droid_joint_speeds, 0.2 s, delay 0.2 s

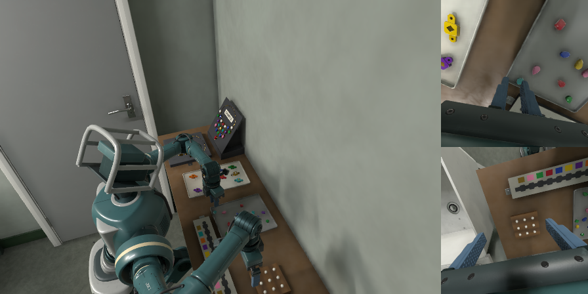R joints -10 123 30 112 -53 92 -145, 353 -326 236, 0 0 -100, 0 100 0, 110. L joints 79 36 -75 120 -94 102 98, 367 107 57, 0 1 -100, 26 -96 -1, 22. Torso joints 256. Base. Camera 157 -792 1124, 21 75 -63, 95 -31 -5

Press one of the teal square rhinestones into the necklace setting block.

[0.00, 0.00, 0.00, 0.00, 0.00, 0.00, 0.00, 0.00, 0.00, -0.02, 0.00, -0.01, 0.00, 0.00, 0.01, 0.80, 0.000, 0.000, 0.000, 0.00]
